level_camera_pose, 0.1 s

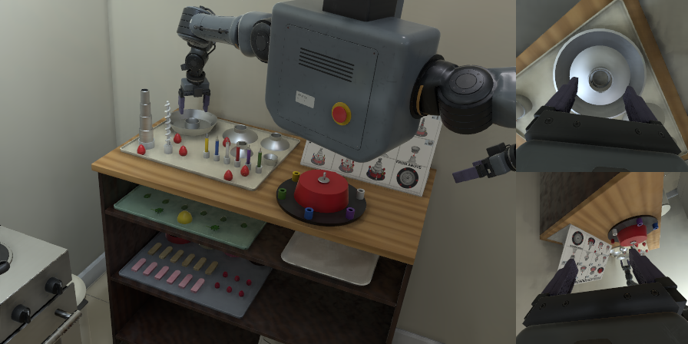R 611 641 1225, -50 64 58, -75 0 -66, 94. L -189 774 1846, -7 98 17, 92 0 38, 83. Base. Camera 861, 4 49 87, 100 -7 0
R653660556450564558425500434094 L453693711493598517592500538083 B500500500

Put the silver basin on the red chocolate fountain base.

L453694711493598517592500538083
